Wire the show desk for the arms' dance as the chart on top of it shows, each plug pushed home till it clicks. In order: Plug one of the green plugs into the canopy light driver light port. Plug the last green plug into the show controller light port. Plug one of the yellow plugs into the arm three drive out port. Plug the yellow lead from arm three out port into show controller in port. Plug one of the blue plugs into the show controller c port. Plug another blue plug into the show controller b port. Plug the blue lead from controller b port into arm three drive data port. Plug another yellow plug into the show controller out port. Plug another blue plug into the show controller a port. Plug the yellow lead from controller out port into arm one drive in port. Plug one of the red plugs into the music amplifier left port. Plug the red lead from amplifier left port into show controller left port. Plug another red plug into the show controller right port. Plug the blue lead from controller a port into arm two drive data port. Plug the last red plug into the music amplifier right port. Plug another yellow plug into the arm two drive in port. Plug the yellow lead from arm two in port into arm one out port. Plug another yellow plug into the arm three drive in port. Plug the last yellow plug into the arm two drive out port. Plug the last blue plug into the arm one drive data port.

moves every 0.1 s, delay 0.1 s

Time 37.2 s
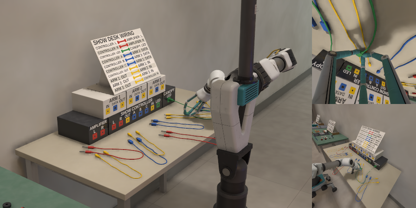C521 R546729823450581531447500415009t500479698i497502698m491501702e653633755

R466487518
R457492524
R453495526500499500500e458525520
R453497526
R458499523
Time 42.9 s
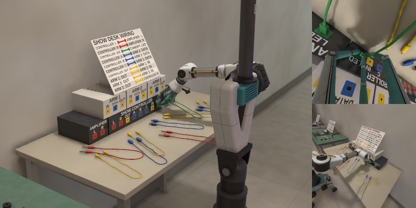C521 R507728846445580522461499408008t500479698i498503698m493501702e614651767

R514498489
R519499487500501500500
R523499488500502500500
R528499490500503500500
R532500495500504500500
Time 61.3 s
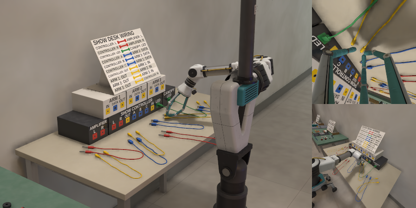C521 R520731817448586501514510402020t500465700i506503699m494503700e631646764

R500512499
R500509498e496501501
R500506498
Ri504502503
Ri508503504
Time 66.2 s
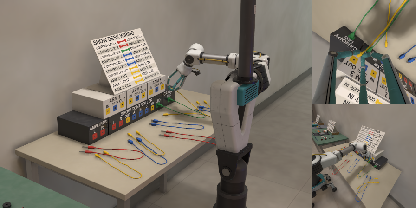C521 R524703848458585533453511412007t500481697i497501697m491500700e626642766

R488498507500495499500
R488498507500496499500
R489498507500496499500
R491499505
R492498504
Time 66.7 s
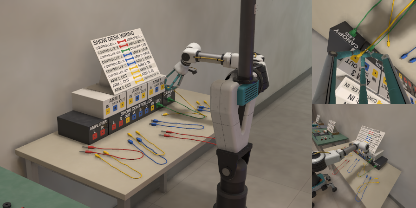C521 R519703852457585530459511410007t500481697i497501697m491500700e618642768

R494498503
R495497502
R495498502
R496498501
R495498501
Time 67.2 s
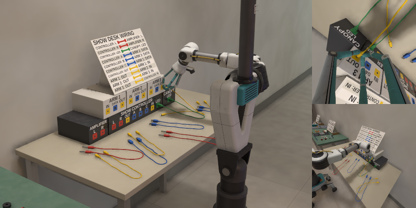C521 R517703854457585530459511409007t500481697i498501697m492500700e615643768

R494498501t500521493i476484486m535485482
R493498502t500524492i472482483m538482479
R492497502t500527490i469480480m541480476
R491497502
R491497502
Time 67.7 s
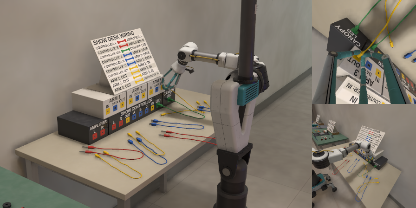C521 R516703854458586530459511409006t500482697i498501697m492501700e613643768

R490498503t500525491
R489498503
R489499503
R489498502
Rt500525491
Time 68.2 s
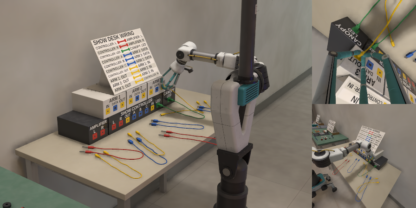C521 R514703855458586530459511410005t500483697i498502697m493501700e610643769

hold
hold
R492498499
R495498497
R498498496
R499498494
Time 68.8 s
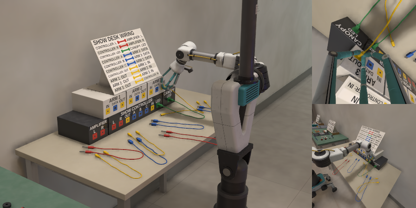C521 R514703855458586530459511410005t500483697i499502697m493501700e610643769

R499498495m540480476
hold
hold
R498498496t500496500i500497500m508499497
Rt500489500i508502503m502503499
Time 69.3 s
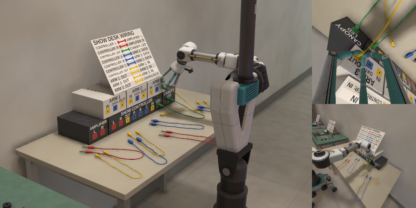C521 R515703855458585530459512409006t500482697i498501697m492501700e612643769

Rt500490499
Rt500490499
Rt500492501m501500500
Rt500495503
hold
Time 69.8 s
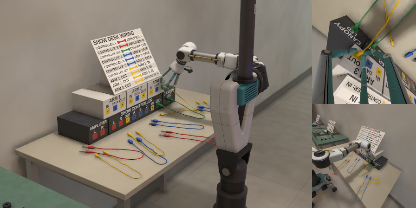C521 R514703854457585530460511409019t500466697i506503700m494503699e613643768

hold
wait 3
R503494495
R507489491
R513482487
R517477483
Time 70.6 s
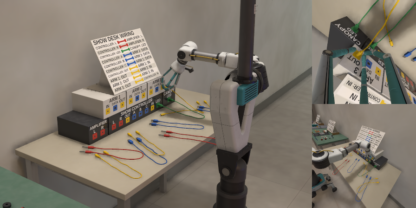C521 R516701853457585530459511409020t500465699i506503700m494503700e616642768

R522475480
R525475477
R527478477
R525482480
R517488486
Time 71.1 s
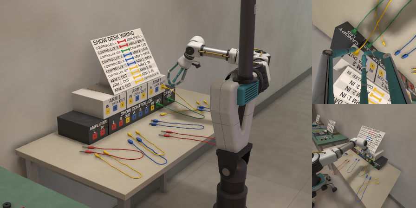C521 R525692846457585530459512409020t500465699i506503700m494503700e627639766

hold
hold
hold
hold
B500498500
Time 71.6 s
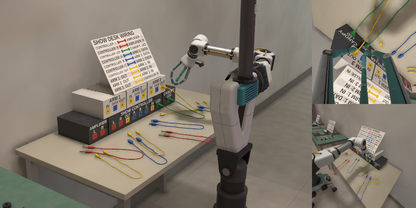C521 R528691843457585530459511409020t500465699i506503700m494503700e632637765

R500498498 B500489500
B500477500
B501464500
B501454500
B501447501
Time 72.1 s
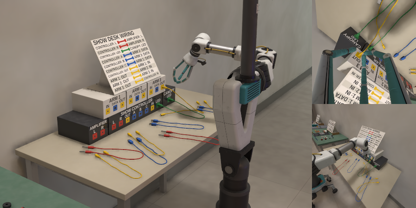C521 R535690853457585530459512409020t500465699i506503700m494503700e639637775

B500444501
B500443500
B500445500
R498496495500500500500 B501450500
B501458500
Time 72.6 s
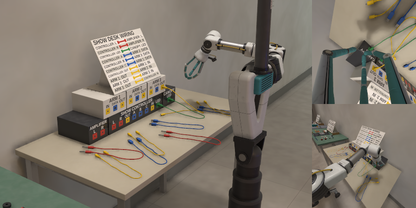C521 R552691878457585529459511409020t500465699i506503700m494503700e655637799

B501467500
B500478500
hold
hold
hold
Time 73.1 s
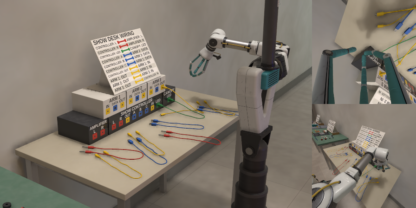C521 R557691886457585529460511409020t500465699i506503700m494503700e660637807

hold
hold
hold
hold
hold
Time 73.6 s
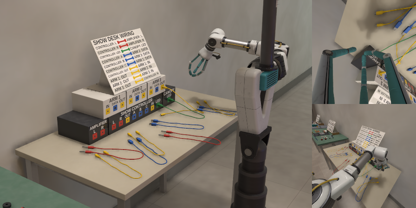C521 R557690885457585529459511409020t500465699i506503700m494503700e660637807

hold
hold
R495499492
R490500485
R482501475500497500500
R476502468500494500500
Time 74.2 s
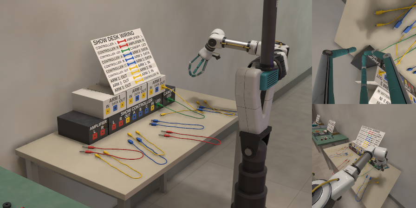C521 R555691883457585529460511409020t500465699i506503700m494503700e660638807

R470503460500488500500
R466504455500483500500
R464504453500479500500
R465504454500477500500
R466504456500476500500
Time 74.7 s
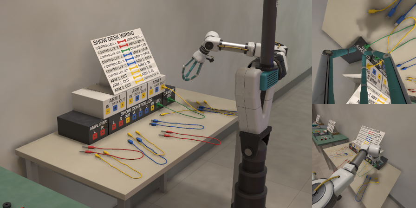C521 R542693866452585521478511403020t500465699i506503700m494503700e657639808

R468504458499476500500
R469504460499475500500e483503504
R469505461499475501500
R470507463500476501500
R471512463500476500500
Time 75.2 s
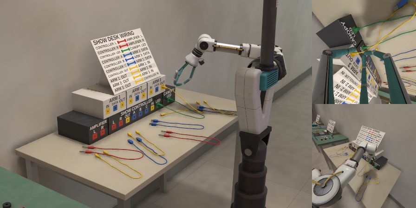C521 R529695848448585502513511401020t500465699i506503700m494503700e650641809

R473521467500476500500
R476530470500476500500
R480541475500476500500
R483548480500477500500
R487549485500479500500
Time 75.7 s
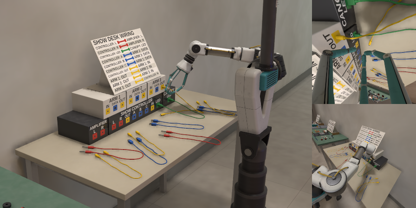C521 R519705836450585487542511410020t500465699i506503700m494503700e641645810

R490546488500483500500e475516499
R493537491500488500500
R495528492500493501500
R498517495
hold
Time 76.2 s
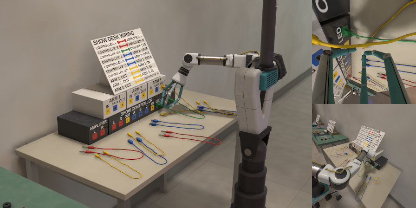C521 R515724830454585475562510422020t500465699i506503700m494503700e632652810

R500501498
hold
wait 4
R501498499
R502498499500499500500
hold
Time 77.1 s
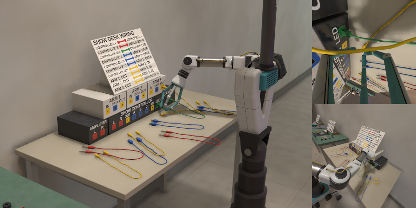C521 R515725830454585475562511422020t500465699i506503700m494503700e632653810

R501498499
hold
hold
R500504499
R500510499501501499500
R499516498
